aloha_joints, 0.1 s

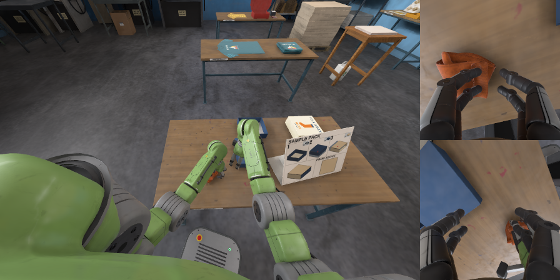R joints -22 5 58 40 135 128 -8, 534 -13 150, 0 0 -100, -96 26 0, 90, tips 18 -53 147, 18 53 147, -18 53 147, -18 -53 147. L joints -15 -17 56 54 37 -114 141, 461 98 46, 0 0 -100, -3 -100 0, 31, tips 18 24 147, 18 -23 147, -18 -23 147, -18 23 146. Torso joints 820. Base. Camera 105 23 840, 58 18 -79, 30 -96 0
[-0.259, -0.299, 0.978, 0.947, 0.652, -1.983, 2.456, 0.24, 0.018, 0.024, 0.147, 0.018, -0.023, 0.147, -0.018, -0.023, 0.147, -0.018, 0.023, 0.146, -0.388, 0.088, 1.005, 0.692, 2.348, 2.226, -0.137, 0.71, 0.018, -0.053, 0.147, 0.018, 0.053, 0.147, -0.018, 0.053, 0.147, -0.018, -0.053, 0.147, 0.820, 0.000, 0.000, 0.000]

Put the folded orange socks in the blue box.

[-0.267, -0.291, 0.979, 0.939, 0.654, -1.984, 2.464, 0.24, 0.019, 0.023, 0.147, 0.018, -0.023, 0.146, -0.018, -0.024, 0.146, -0.018, 0.024, 0.146, -0.388, 0.089, 1.004, 0.692, 2.349, 2.225, -0.137, 0.71, 0.018, -0.053, 0.147, 0.018, 0.053, 0.147, -0.018, 0.053, 0.147, -0.018, -0.053, 0.147, 0.820, 0.000, 0.000, 0.000]
